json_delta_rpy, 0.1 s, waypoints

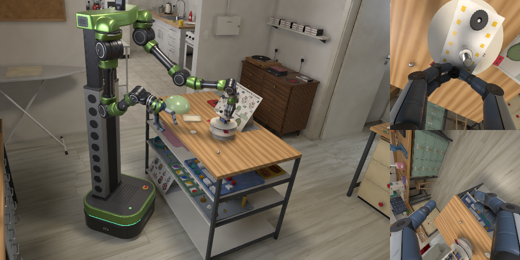R 505 -361 325, 62 -12 -78, -78 -1 -62, 72, tips 0 -45 145, 12 44 147, -12 44 147. L 737 235 185, -4 -8 -100, 36 93 -8, 13, tips 0 16 144, 12 -14 146, -12 -15 145. Base. Camera 1009 -1756 1093, -22 86 -47, 95 29 9

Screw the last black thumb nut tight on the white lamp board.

{"right": {"position": {"x": -0.2, "y": -0.6, "z": -0.1}, "rotation": {"roll": 0.1, "pitch": 0.1, "yaw": 0.2}, "grip": 0.58, "thumb": {"thumb_x": 0.0, "thumb_y": 0.0, "thumb_z": 0.1}, "index": {"index_x": 0.0, "index_y": 0.1, "index_z": 0.0}, "middle": {"middle_x": 0.0, "middle_y": 0.4, "middle_z": 0.0}}, "left": {"position": {"x": -0.2, "y": -0.4, "z": 1.0}, "rotation": {"roll": 0.3, "pitch": -0.3, "yaw": -39.0}, "grip": 0.01, "thumb": {"thumb_x": 0.0, "thumb_y": -18.0, "thumb_z": -8.0}, "index": {"index_x": 0.0, "index_y": 12.1, "index_z": -4.9}, "middle": {"middle_x": 0.0, "middle_y": 11.4, "middle_z": -4.9}}, "base": {"forward": -0.2, "left": -0.1, "turn_left": 0.0}}
